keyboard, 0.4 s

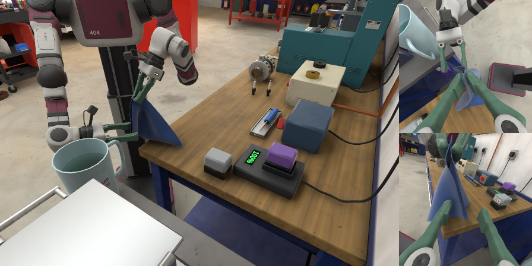R -231 465 642, 87 19 45, 46 0 -89, 54. L -209 375 711, -46 82 -35, -56 3 83, 2. Camera 1453, 0 59 81, 100 0 0

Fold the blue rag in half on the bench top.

R> d3 w1 L> x2
